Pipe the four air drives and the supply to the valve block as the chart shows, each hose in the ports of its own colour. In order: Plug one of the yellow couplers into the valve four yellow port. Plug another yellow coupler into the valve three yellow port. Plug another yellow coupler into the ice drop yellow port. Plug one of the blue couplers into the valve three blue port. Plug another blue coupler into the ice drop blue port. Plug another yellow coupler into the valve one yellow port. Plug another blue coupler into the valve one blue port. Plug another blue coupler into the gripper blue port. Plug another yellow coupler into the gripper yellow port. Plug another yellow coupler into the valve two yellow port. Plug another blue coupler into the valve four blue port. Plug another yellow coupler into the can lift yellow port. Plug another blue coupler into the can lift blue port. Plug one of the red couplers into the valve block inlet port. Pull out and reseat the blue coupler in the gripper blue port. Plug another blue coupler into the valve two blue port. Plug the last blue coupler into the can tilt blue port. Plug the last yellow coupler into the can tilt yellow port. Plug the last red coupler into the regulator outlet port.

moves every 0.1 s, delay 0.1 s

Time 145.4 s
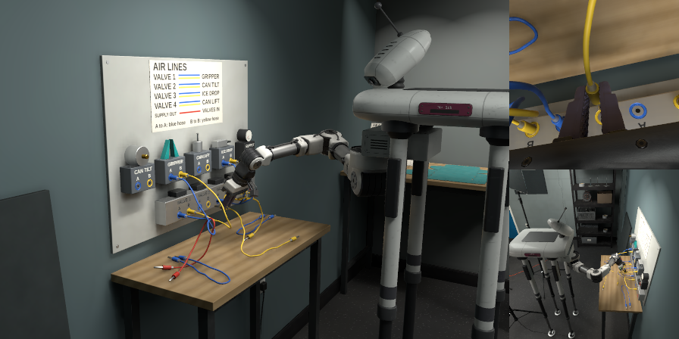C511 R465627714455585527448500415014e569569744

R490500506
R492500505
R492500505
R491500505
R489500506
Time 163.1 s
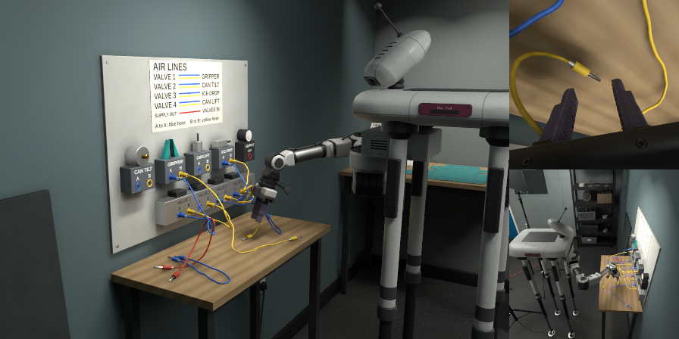C511 R494640713469594488535500406041e600572746

R491505506
hold
R499500501
hold
hold
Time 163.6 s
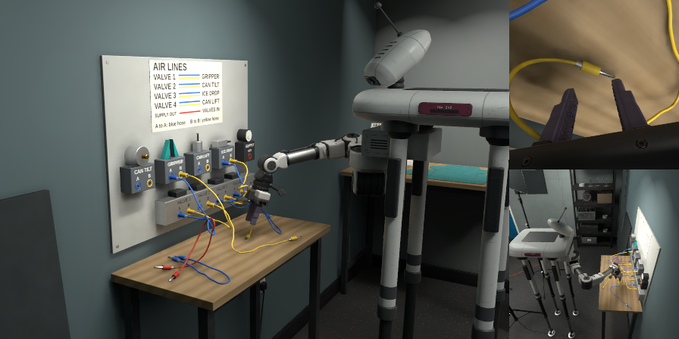C511 R491642716471595489536501407041e594573747

hold
hold
R499504500499497501500
R497509500498492504497
R494518500496485507500
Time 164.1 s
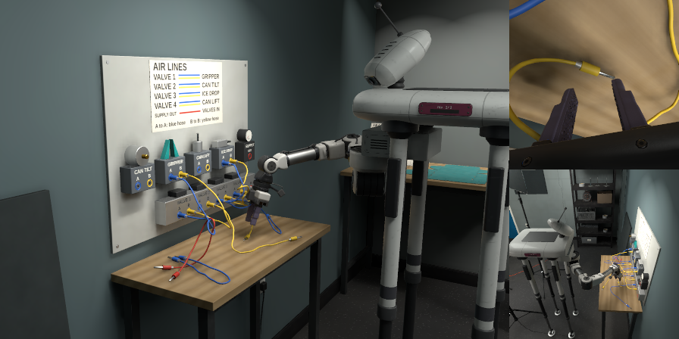C511 R490643715470595488538500407041e594574747

R492524500494481510500
R492527500494482509500
R495526500496486507500e505530500
R497523500498492504500
R499519500
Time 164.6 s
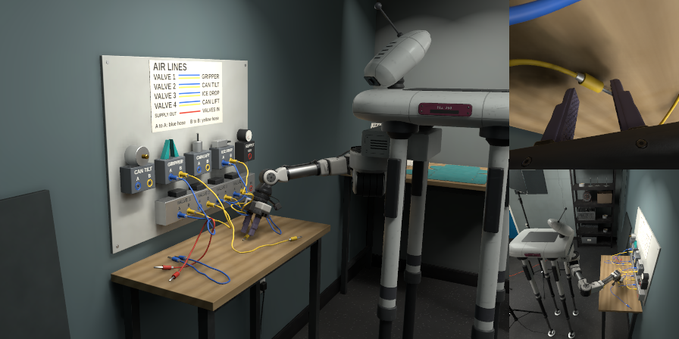C511 R487655716463588472561501421038e597591748

R499510500
hold
hold
hold
hold
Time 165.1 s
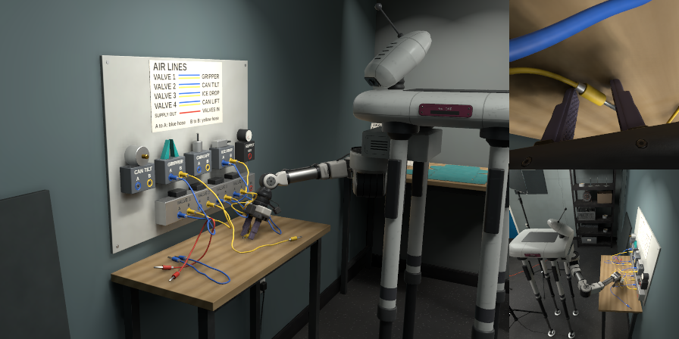C511 R487657716462588471562500422038e597594748

R500505501497500503500
R499504502495500507500
R499504503493500509500
R499504503493501508462
R499504503496501505500
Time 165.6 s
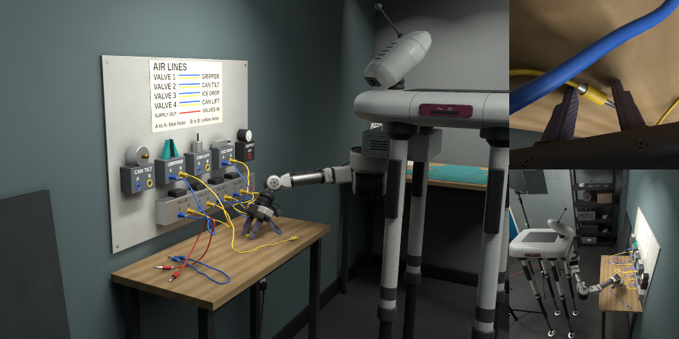C511 R487657716455581464563500422038e602600747

hold
hold
hold
R499504501500500500500
hold
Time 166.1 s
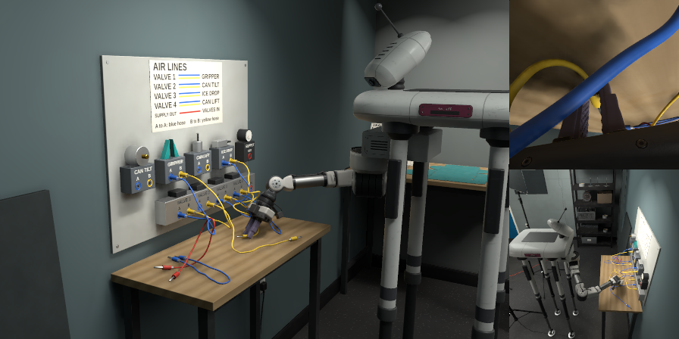C511 R487657716452579462562500422014e605603746

hold
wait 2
R499497501501501499500
R500488500501503499500e500488501
R501469497501507499500e504476502
R504453494501512499500e509464502
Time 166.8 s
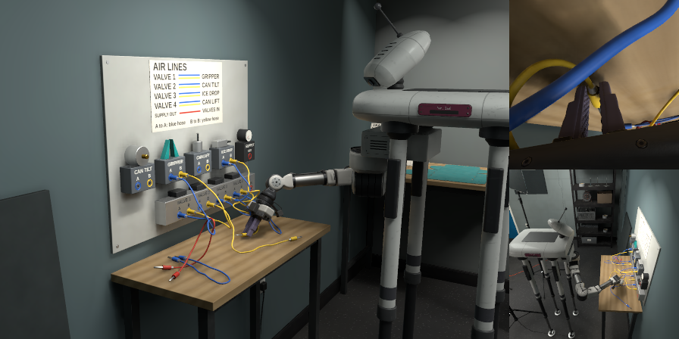C511 R487654717451580464560500420014e605602746

R506444492501519499500e512454501
R507442490500525499500e511445497
R507445489500529499500
R505449489500531498500
R501452490500532498500
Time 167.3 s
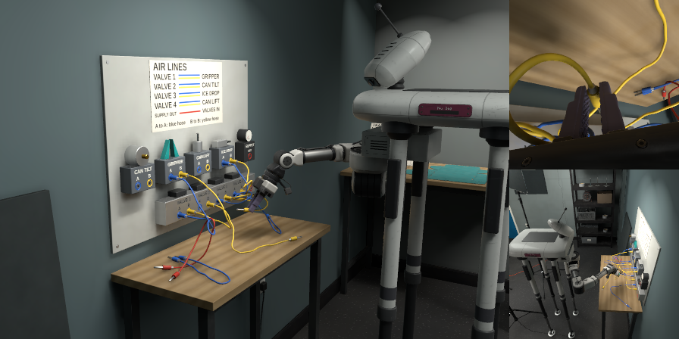C511 R490627712443581485526501403014e610579745

R497453491500533498500
R491452493500533498500e470462495
R486451494500532498500e457480500
R481452495499531498500e445494503
R479456495499528497500e439496500
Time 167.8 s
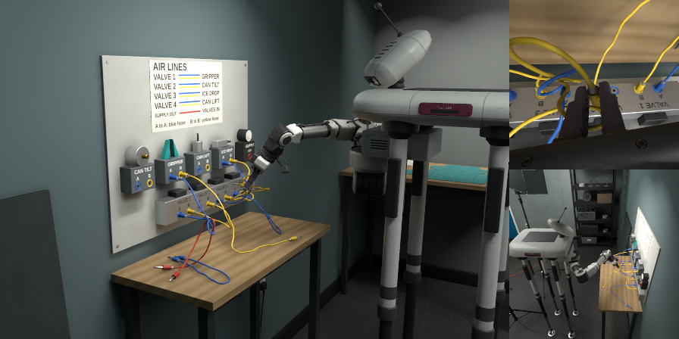C511 R487602707447583516472500404014e599558742

R479467496498521495500e446494496
R479480499497512494500e456500496
R475494507497505495500e464510498
R469501513498501496500e469513499
R472505514e478508498
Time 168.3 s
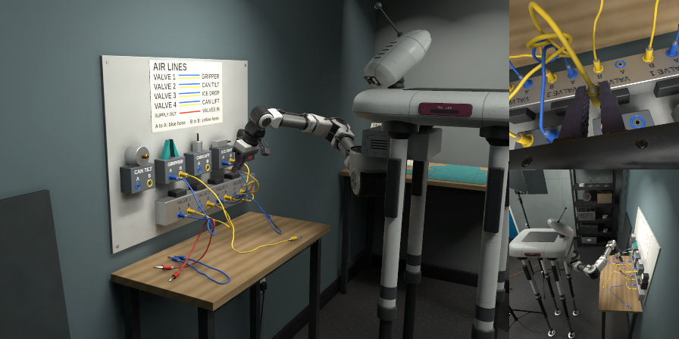C511 R475591708459588524448499415014e575558741

R479503511
R490502506
hold
hold
hold
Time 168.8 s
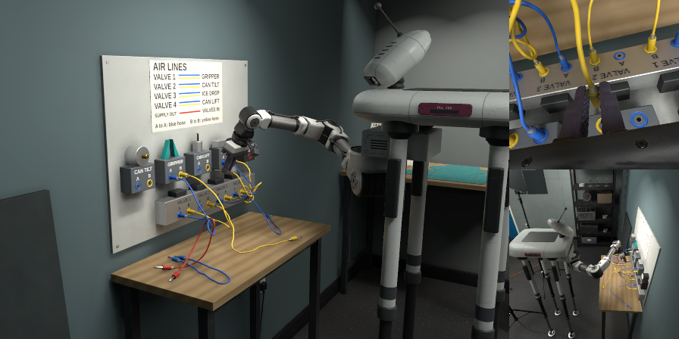C511 R468592712460588524448500414014e568560741

R496496504
R492493508
R489494509
R489498508
R490500506
R492500505
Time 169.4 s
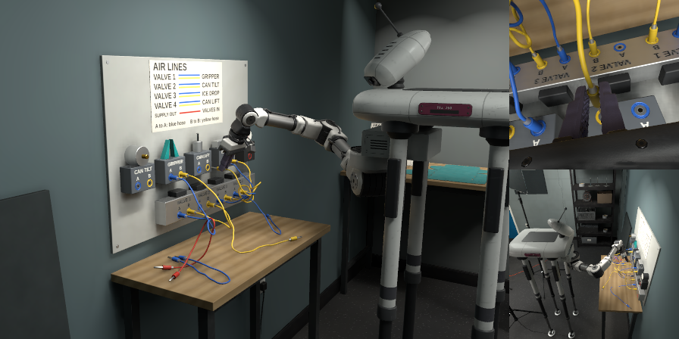C511 R464590715460588524448500414014e566560740

R492500504
R491500505
R489500506e494497497
R489500507
R493500505
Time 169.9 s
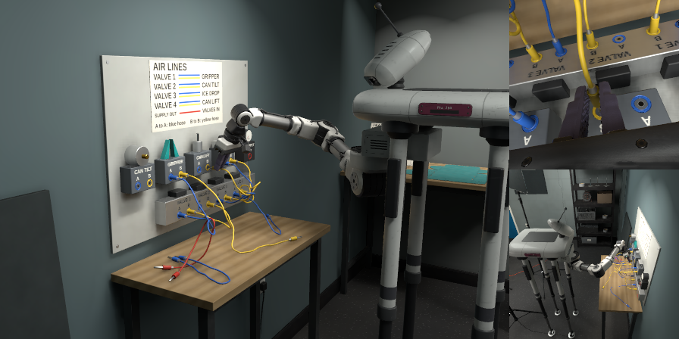C511 R460590717460588524448500414014e563560739

hold
hold
hold
R495500503
R491500506
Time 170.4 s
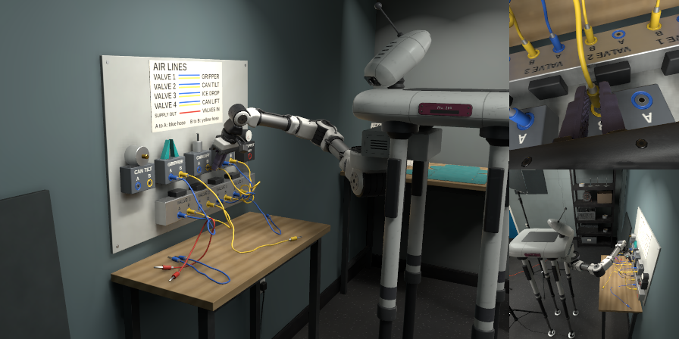C511 R458590718460588524448500414014e562560739

R488500508
R486500509
hold
R494500504
hold
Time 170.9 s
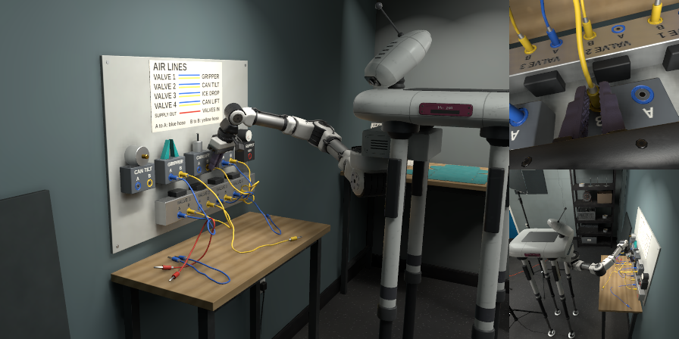C511 R455590720462589523448500414014e559561738

hold
R498501503
R501501501501501502513
hold
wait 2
R501500501500500500500
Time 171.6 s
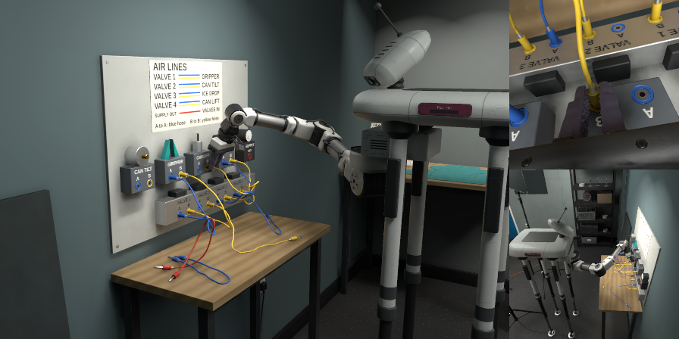C511 R455590720460589524448500415014e559561738

hold
hold
hold
R504495498
R509488494
R520478488e512486499
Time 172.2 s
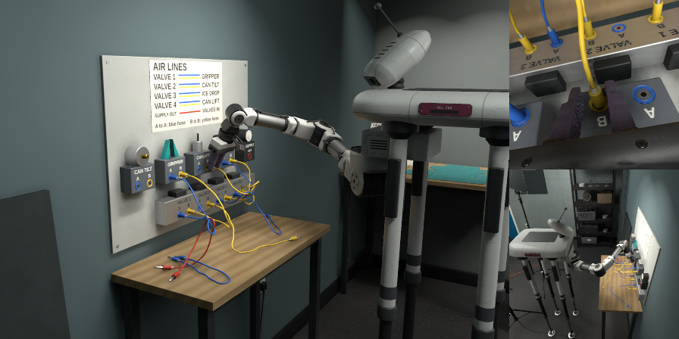C511 R455590720460589524448500415027e560561738

R528472483500500500503e517482499
R529475483
R521484487500500500509
R504498498500500500500
R490506506500500500503
